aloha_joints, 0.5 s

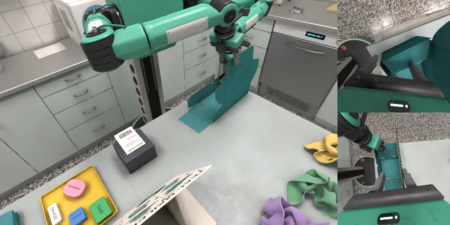R joints 97 17 -86 95 -75 74 -22, 538 86 244, -7 37 -93, 99 17 0, 51. L joints 73 57 -86 133 -113 81 -40, 445 208 67, 17 -8 -98, 89 -42 19, 91. Torso joints 655. Camera 997 -460 625, -64 35 -68, 55 83 -10
[1.273, 1.003, -1.504, 2.318, -1.965, 1.422, -0.692, 0.83, 1.694, 0.300, -1.506, 1.663, -1.304, 1.300, -0.385, 0.46, 0.655]

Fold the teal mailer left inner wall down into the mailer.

[1.268, 1.064, -1.511, 2.309, -1.959, 1.328, -1.022, 0.70, 1.694, 0.300, -1.506, 1.662, -1.304, 1.300, -0.386, 0.46, 0.655]
